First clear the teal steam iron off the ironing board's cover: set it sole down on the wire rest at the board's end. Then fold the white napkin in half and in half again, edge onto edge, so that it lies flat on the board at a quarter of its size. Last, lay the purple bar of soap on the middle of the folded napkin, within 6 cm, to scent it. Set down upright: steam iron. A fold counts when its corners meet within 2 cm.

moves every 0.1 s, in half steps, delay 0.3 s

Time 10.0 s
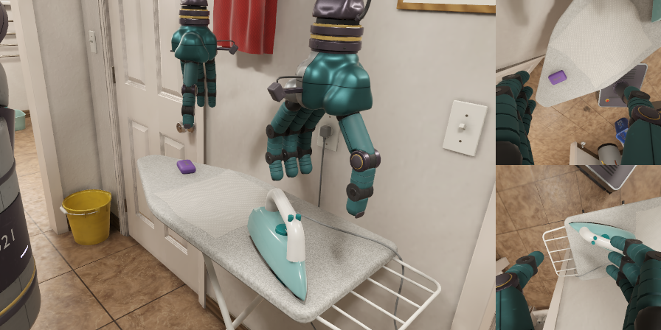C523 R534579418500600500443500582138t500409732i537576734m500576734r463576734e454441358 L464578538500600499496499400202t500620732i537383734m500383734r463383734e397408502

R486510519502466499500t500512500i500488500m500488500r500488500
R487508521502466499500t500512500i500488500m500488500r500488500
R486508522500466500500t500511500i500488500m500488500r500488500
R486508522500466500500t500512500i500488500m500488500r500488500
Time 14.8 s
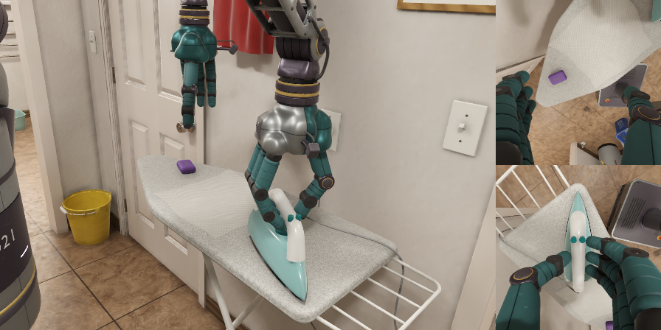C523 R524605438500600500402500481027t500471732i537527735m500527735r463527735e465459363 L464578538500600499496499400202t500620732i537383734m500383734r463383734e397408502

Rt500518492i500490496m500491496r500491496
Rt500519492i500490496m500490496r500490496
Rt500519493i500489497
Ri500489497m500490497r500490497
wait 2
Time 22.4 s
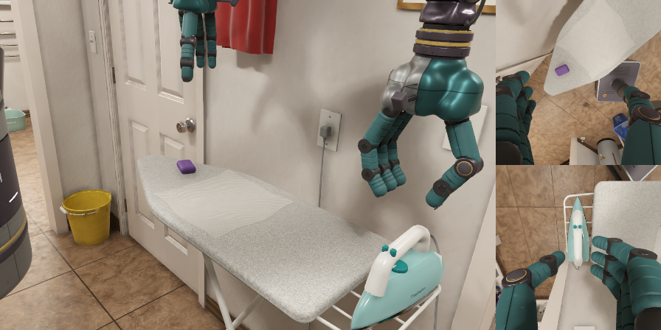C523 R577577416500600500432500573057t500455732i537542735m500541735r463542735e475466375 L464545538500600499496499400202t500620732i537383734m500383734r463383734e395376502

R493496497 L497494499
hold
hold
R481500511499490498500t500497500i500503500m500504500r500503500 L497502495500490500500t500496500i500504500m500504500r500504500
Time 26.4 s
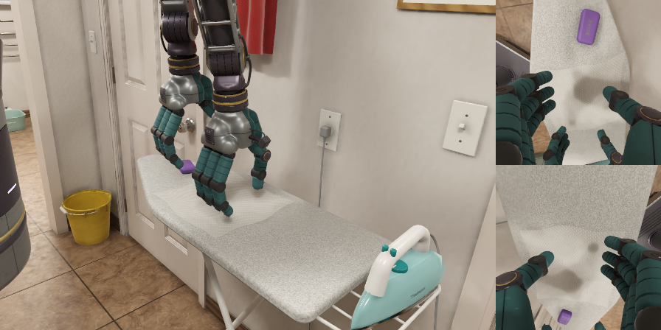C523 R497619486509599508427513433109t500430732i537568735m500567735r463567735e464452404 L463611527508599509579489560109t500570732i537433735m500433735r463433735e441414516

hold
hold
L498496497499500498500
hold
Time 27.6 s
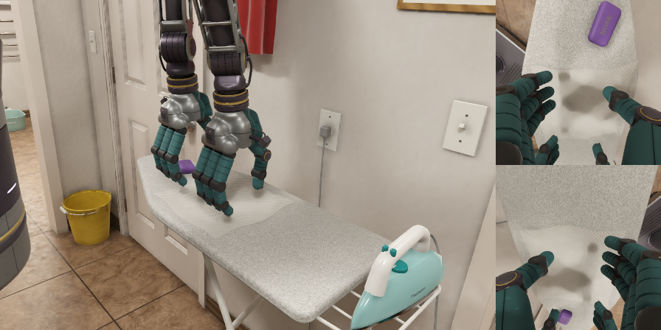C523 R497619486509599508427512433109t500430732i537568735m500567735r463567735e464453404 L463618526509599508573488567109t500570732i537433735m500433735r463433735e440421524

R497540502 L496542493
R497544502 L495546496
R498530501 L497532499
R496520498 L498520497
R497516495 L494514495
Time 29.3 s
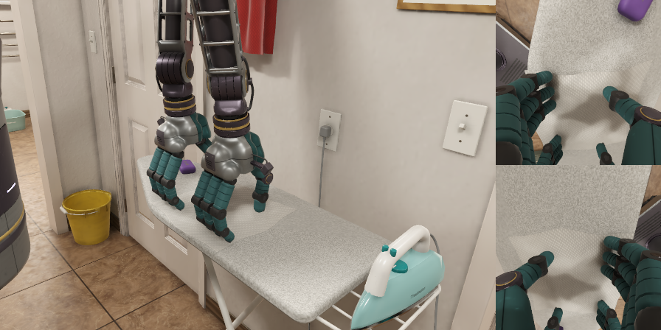C523 R498630471509599509426512433110t500430732i537566734m500568734r463567734e467455397 L463630508509599508573488567109t500570732i537432734m500433735r463434734e448435524

R499502467r500503501 L497500468r500496501
hold
Ri500504500r500502500 L498502497i500500501m500501500
Ri500504500 Li500501500r500495501
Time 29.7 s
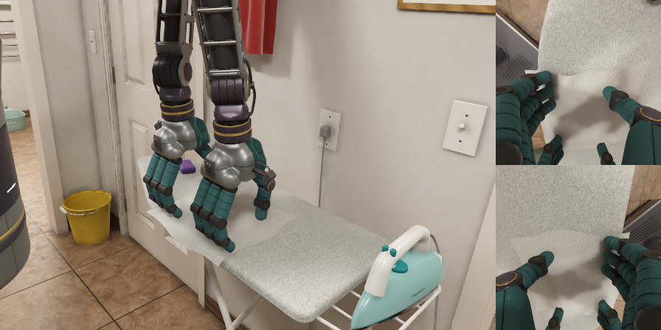C523 R499630461509599508426512433109t500430732i537567735m500568735r463568734e468452393 L463629498509599508573488567110t500570732i537432734m500432735r463433734e451436521

Ri500504500
R496502493r500501500 L498500497
R496500493 Lr500494500
R494486492 L494484495
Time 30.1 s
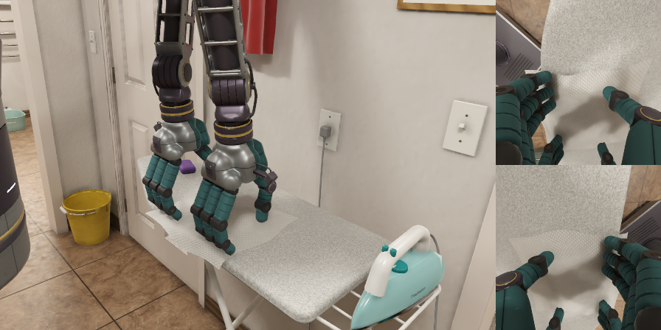C523 R499630461509599508426512433109t500430732i537568735m500568735r463569734e469452392 L463630497508599508573489567110t500570732i537432735m500432735r463433735e451436521

R490466490m500500499 L492466491503500498500
R488464489504500495500i500499500r500499500 L488464489505500497500r500501500
R485476488505500494500i500498500 L481480486507500496500r500503500
R481490486504500495500i500497500 L483492485505500494500r500504500
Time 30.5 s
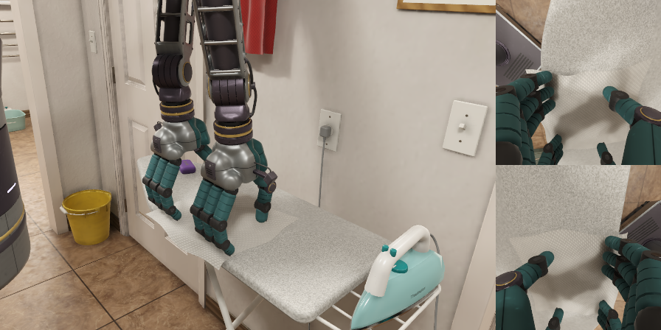C523 R499629460509599508427512433109t500430732i537570735m500568735r463569735e468449392 L463628497509599508573488567110t500570732i537432734m500432735r463429735e450433521

R485492488504498495500i500498500m500500501r500499500e488482515 L484494487505500494500
R485492486504498495500e486482519 L484492487505500494500
R483490482504500495500e485480520 L484492484504500495500
R483490482503500493500e486484519 L482492484504500495500
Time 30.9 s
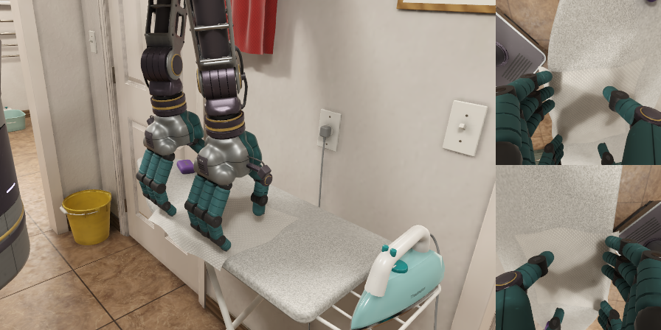C523 R496624457513598512427518434109t500430732i537569735m500567734r463569735e464441396 L460624494513599512573483567110t500570732i537432734m500432735r463431735e449434523

R483492485503500493500e490490514 L483492485505500494500
R479494483504500495500e495494506 L483492485505500494500
R470504477503500498500e520510462 L483498485505500494500e518524490
R471506476507500496500e544532415 L480500482507500493500e526530482
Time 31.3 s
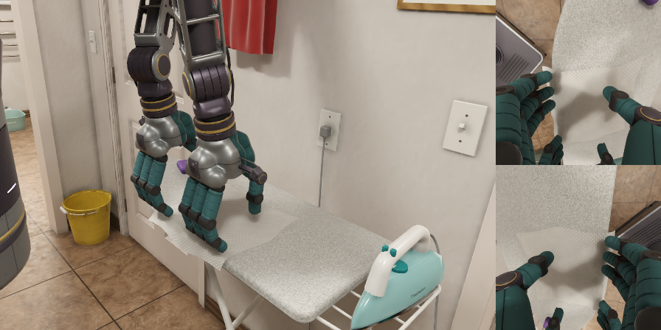C523 R494623455517597515428522434109t500430732i537568735m500568735r463568735e460436400 L458623492516598515572478566110t500570732i537432734m500432735r463432735e449436524

R480502477509500492500e545540402 L481502479509500492500e528540484
R483498482509500492500 L479502480509500492500e525544490
R481500486509500492500 L479502483509500492500
R480502485509500492500 L479502483507500493500
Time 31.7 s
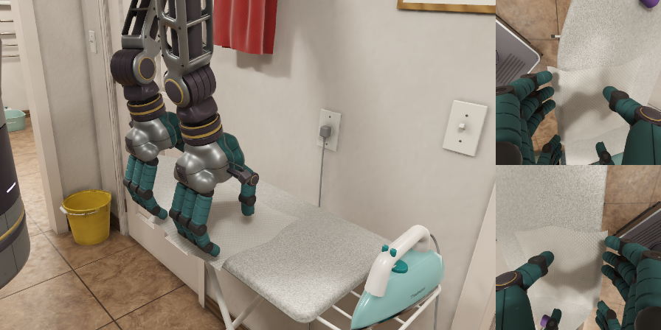C523 R490623451522596519430529435109t500430732i537568735m500567735r463568735e467439385 L454622489522596520570471565110t500570732i537432734m500432735r463432735e453443522

R482512484510500490500 L482512484508500490500
R486534483514500488500 L485532486513500487500
R487554487517500486500 L487552487516500484500e526650492
R492552491517500486500 L490552490514500485500
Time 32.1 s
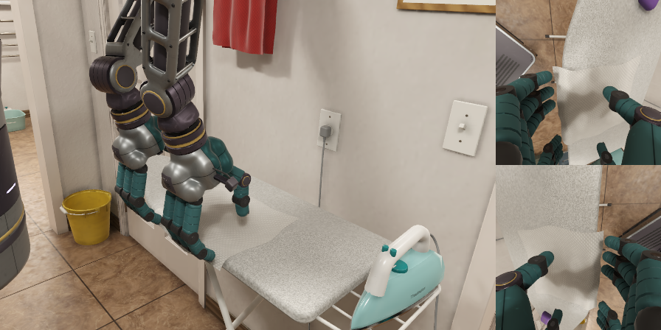C523 R486624448528593524432537437109t500430732i537568735m500567735r463568735e473448370 L451623485527593525568463563110t500570732i537432734m500432735r463432735e458455520

R494534495512500489500 L492534496509500489500e496604508
R493520497507500493500 L494518499507502493500e484568523
R494516499504500495500 L497514499505502494500e485552520
R496518498504498495500e503546472 L497516499504500495500e489544512
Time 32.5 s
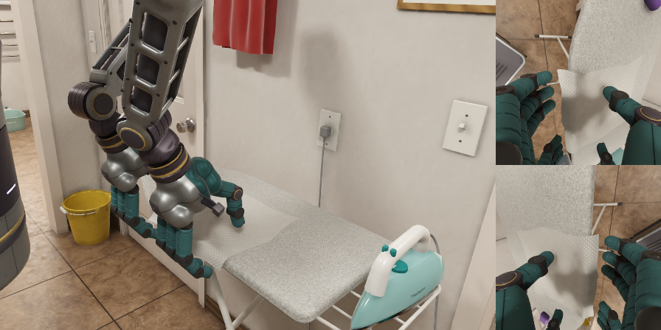C523 R485633447536588532435548441109t500430732i537568735m500567735r463568735e477466358 L449632484535588533564452560110t500570732i537432734m500432735r463432735e462476519

R499518498505498497500e497576435 L500516500503500493500e487546509
R498518497505500497500e487610395 L502516499503500493500e487544509
R508510502507500496500e482606403 L505512504504500495500e480532521
R522504514505500497500e488560455 L517504518e468510541
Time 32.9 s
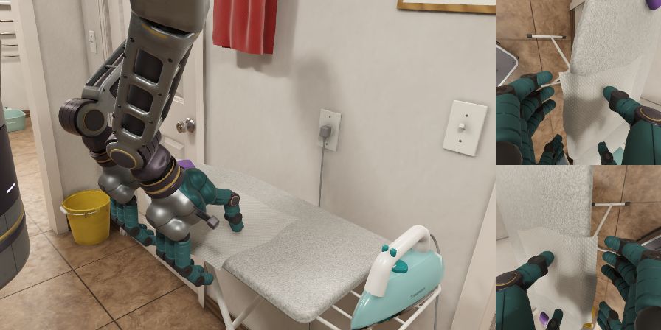C523 R485637447540585536438553442109t500430732i537568735m500567735r463568735e477480348 L449637484539585537562447557110t500570732i537432734m500432735r463432735e459491523

R527498525 L524500525e464490551
R522496526 L524496525e465486545
R515490514 L516490516e471488536
R507482503 L505482504e477490530
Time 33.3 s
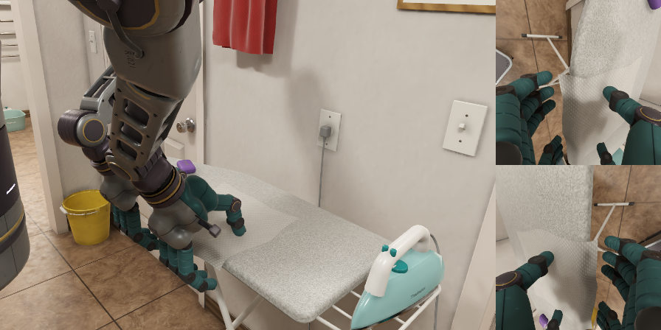C523 R488640450541583538439556444109t500430732i537568735m500567735r463568735e476492339 L452639486541582539560443556110t500570732i537432734m500432735r463432735e453495529

R497478492 L497478495e479496526
R492476491 L491476494e479504522
R491472494 L491472494e477504523
R493468497 L494470495e470506530
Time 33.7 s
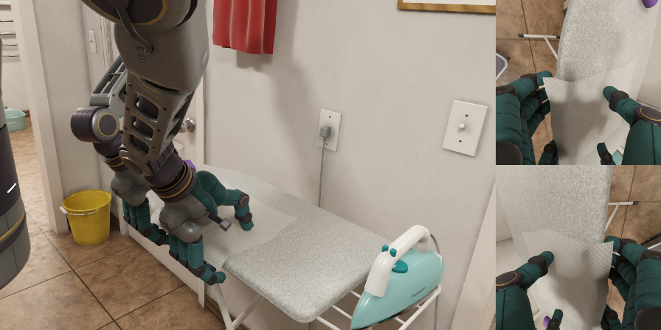C523 R491638452541583538439556444109t500430732i537568735m500567735r463568735e476490339 L455637489541583538561444556110t500570732i537432734m500432735r463432735e447493536

R496468498 L495468496e461506539
R497466499 L499466498e463502535
R499470498t500505500i500495500m500495500r500495500 L499472498500500500500t500495500i500505500m500505500r500505500e477494520
R496484493498500501500 L496486493498500501500e491494508
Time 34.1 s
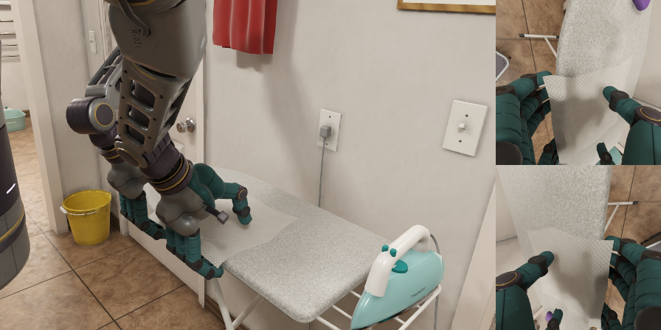C523 R490632451541583538439556444110t500430732i537568735m500568735r463568735e476485338 L454632488541583538561444556110t500570732i537432734m500432735r463432735e441494542

R492498491497500502500t500509500i500491500m500500499r500491500 L492498491t500491500i500509500m500509500r500509500e501500502
R490502492497500502500t500505500i500495500r500495500 L489500491498500501500t500495500i500505500m500505500r500505500
R489500491498500504500t500508500i500492500m500503500r500492500 L489500491497500502500t500492500i500508500m500508500r500508500
R489500491498500504500t500505500r500495500 L489500491497500502500t500495500i500505500m500505500r500505500
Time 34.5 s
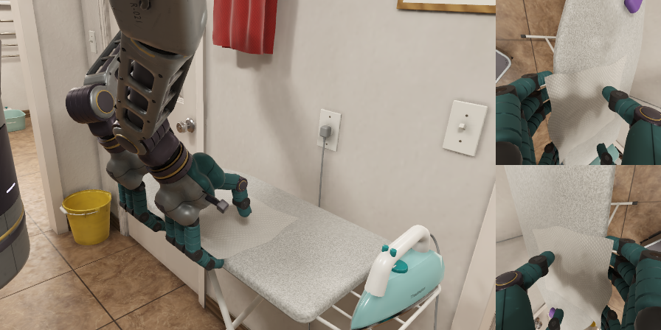C523 R489628451541583537439555444104t500432732i537565735m500565735r463565735e476481338 L454628488540584537562445557104t500568732i537435734m500436735r463435735e438492545

R489500491496500505500t500509500i500491500r500491500 L489500491497500502500t500491500i500509500m500509500r500509500
R489500491t500512500i500489500r500489500 L488500489496500505500t500488500i500511500m500511500r500511500
R489500491495500503500t500503500i500499500m500497500r500499500 L490500490t500497500i500502500m500502500r500502500
R488500489495500503500t500501500i500499500m500498500r500499500 L489500488497502502500t500499500i500501500m500501500r500501500
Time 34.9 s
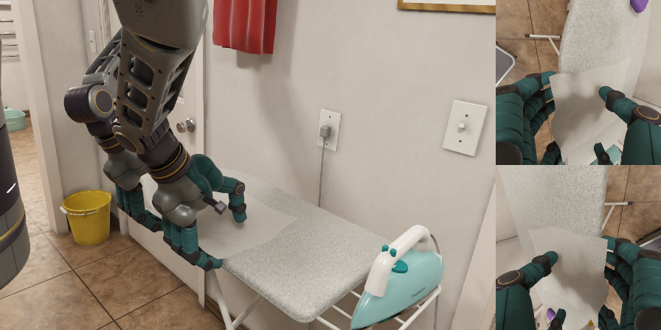C523 R487629449538585536437552442099t500441732i537556735m500568735r463556735e477479339 L451629486538585536562448558087t500560732i537444735m500444735r463444735e437493545

R489500491496500505500t500504500i500495500m500493500r500495500 L489500491495500503500t500496500i500504500m500504500r500505500
R490500490498500504500t500511500i500488500m500489500r500488500 L490498492496500505500t500489500i500511500m500512500r500512500
R492498491497500502500t500513500i500487500m500488500r500488500 L492498491498500504500t500488500i500512500m500512500r500513500
R492498491497500502500t500513500i500487500m500488500r500488500 L492500491497500502500t500487500i500512500m500512500r500513500
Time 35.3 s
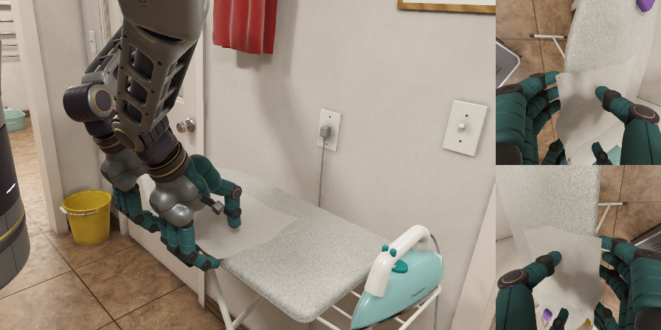C523 R485630447536587533436549441091t500447732i537551735m500566735r463551735e477477341 L449629484536587533564451559076t500554732i537450735m500450735r463449735e437492545

R491500494496500505500t500513500i500487500m500488500r500488500 L490502492495500503500t500487500i500512500m500512500r500513500
R491502494496500505500t500513500i500487500m500488500r500488500 L491502494496500505500t500487500i500512500m500512500r500513500
R492502491t500513500i500487500m500487500r500488500 L490502492t500487500i500512500m500513500r500513500
R490502490497500502500t500513500i500494500m500487500r500487500 L489502491498500504500t500487500i500512500m500512500r500506500
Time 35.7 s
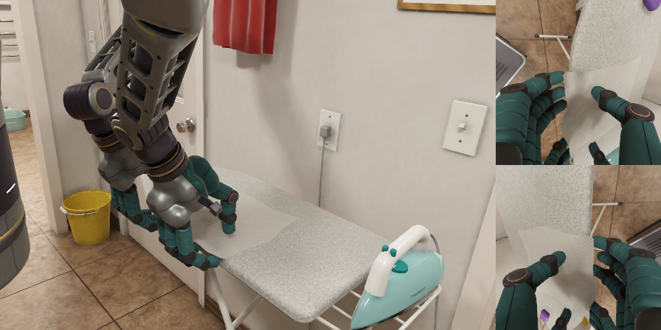C523 R483630446534589531435546440063t500460732i537536735m500552735r463537735e477475342 L448630483534589531565454560048t500540732i537463735m500464735r463465735e436492546

R490502490496500505500t500506500i500494500m500494500r500494500 L489502491495500503500t500494500i500505500m500506500r500506500
R490502492496500505500t500506500i500494500m500494500r500494500 L490502492495500503500t500494500i500506500m500506500r500506500
R491502494t500506500m500494500r500494500 L491502494t500494500i500505500m500506500
R495500496498500501500i500494500 Li500506500r500506500
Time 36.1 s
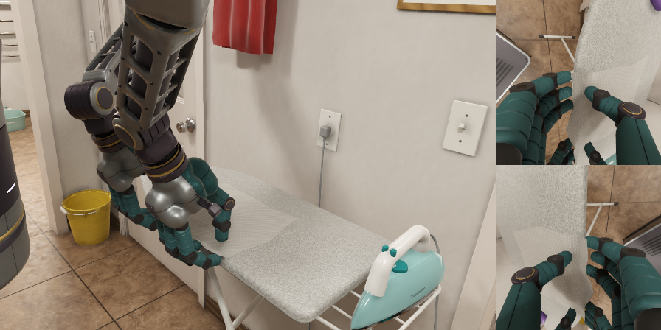C523 R482632444532590529434543439033t500475732i537523735m500537735r463522735e477474344 L446631481531590529566457561018t500525732i537478735m500479735r463477735e436491546

R498498497t500506500i500494500m500494500r500494500 Lt500494500i500506500m500506500r500506500
Rt500506500i500494500m500494500r500494500 L499496498t500494500i500506500m500506500r500506500
Rt500506500i500493500m500494500r500494500 Lt500494500i500506500m500506500r500506500
Rt500506499i500493499m500494499r500494499 Lt500494500i500506500m500506500r500506500
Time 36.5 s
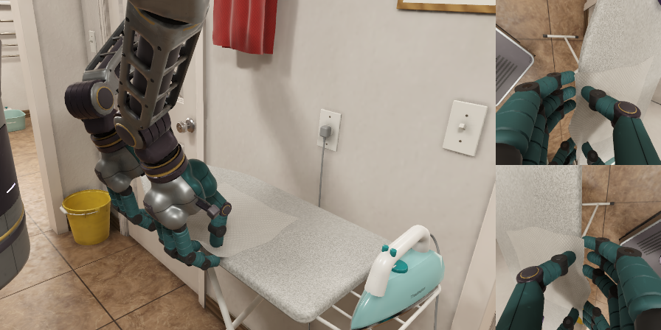C523 R481633443530591528433541438021t500481732i537516735m500531735r463516735e477473345 L445632480530591528567459562006t500519732i537484735m500485735r463484735e436491547

Rt500506499i500493499m500494499r500494499 Lt500493499i500506499m500507499r500506499
Rt500505500m500495500 Lt500496498i500502499m500505498r500502499
Rm500496500r500497500 Lt500491497i500503499m500508497r500504499
Rm500496500 Lt500488494i500504498m500511495r500505498
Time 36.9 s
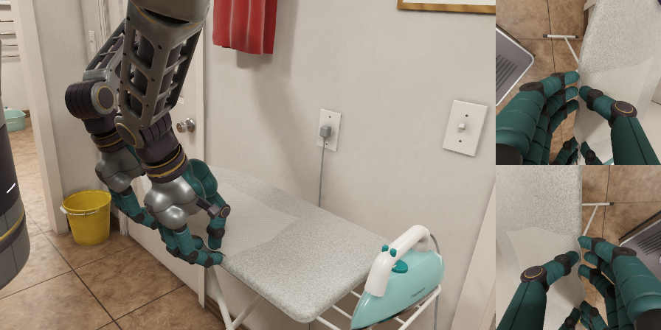C523 R481633443530591527433541438007t500488732i537508735m500523735r463509735e477473345 L445632480530591528567459562000t500515733i537491735m500488737r463491735e436491547

Rm500495500 Lt500486494i500505498r500506498
Rm500495500
Rm500494499 Lr500502499
Rm500493499
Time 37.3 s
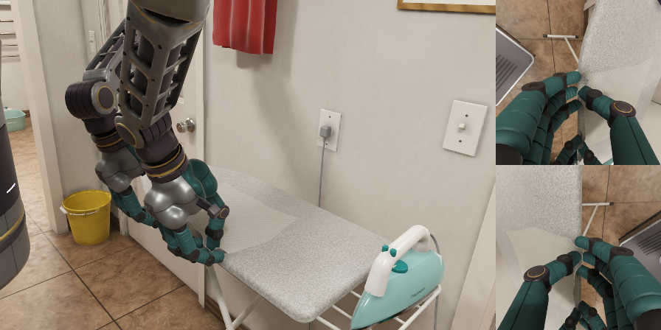C523 R481633443530591527433541438000t500491732i537505734m500520735r463505734e477473345 L445632480530591528567459562000t500514733i537494734m500487737r463495734e436491547

Rt500504498m500497499 Lm500513495
Rt500508496i500498499m500495498r500497499
Rt500512495i500496498m500493497r500495498
Rt500513494i500495498r500495498
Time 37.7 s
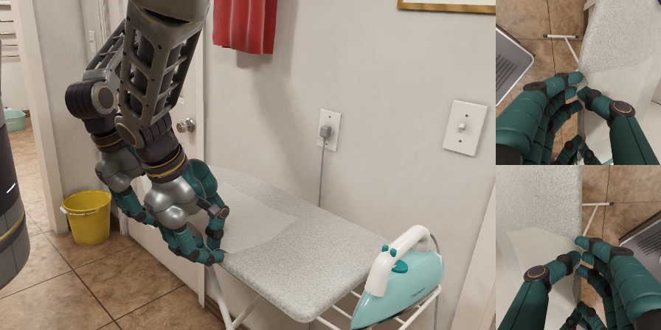C523 R481633443530591527433541438000t500490733i537505734m500517736r463505734e477473345 L445632480530591528567459562000t500512732i537497732m500486737r463499732e436491547

hold
Rt500510495
hold
R501488497498502501500 L503490498499500503500
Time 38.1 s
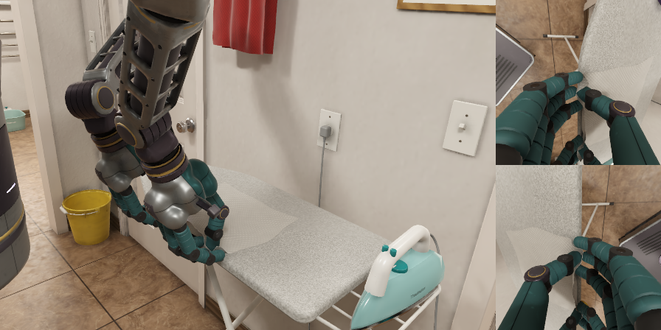C523 R481633443530591527433541438000t500493732i537502733m500519736r463502734e477473345 L445632480530591528567459562000t500512732i537497732m500486737r463499732e436491547

R512466492496504505500e498456511 L517466496496504505500
R524440489494506509500e493418522 L533440495492506510500e493404514
R533420485491508511500e486384536 L545420496489508512500e481370515
R536410485487508513500e478370546 L553410496487508513500e479348505
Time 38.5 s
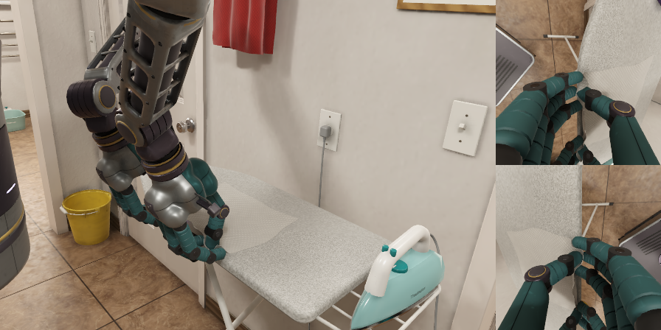C523 R481631443530592527432540439000t500494731i537500732m500520736r463502733e477472345 L446631480529592527568460562000t500512732i537497732m500486737r463499732e436490547

R539404486487510516500e471372546 L558406497487510513500e478340489
R536404485488512515500e468390534 L560406496487512513500
R533404485490518514500e470414513 L563406496489518512500
R528408481492524513500 L565404497492524510500
